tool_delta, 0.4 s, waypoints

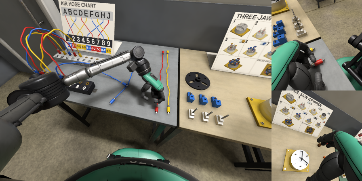R 519 51 127, 0 100 1, 58 -1 82, 96, tips 15 -12 123, 21 106 124, 4 106 125, -13 107 122, -28 104 102. L 65 425 232, -14 89 -44, -95 0 32, 14, tips 17 -27 106, 17 -67 108, 7 -44 74, -10 -40 66, -21 -39 60. Base. Head 5 48. Camera 473, -1 82 57, 100 1 0

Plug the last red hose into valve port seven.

R500500500 L487468542504500492501t500500500i500500499m500500500r500500500l500500500 B500500500 E500500
